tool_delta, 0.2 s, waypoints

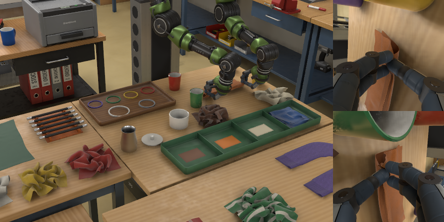R 210 959 1828, -40 63 67, -32 -78 54, 0, tips 0 -8 146, 12 4 147, -12 4 147. L 395 959 1940, -40 63 66, 43 77 -47, 0, tips 0 7 144, 12 -3 146, -12 -5 147. Base. Camera 1003, 1 50 86, 100 -1 0

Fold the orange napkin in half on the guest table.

R500490501502500500500t500520490i500486493m500484492 L499511501499500500501t500485493i500511494m500513494 B500500500
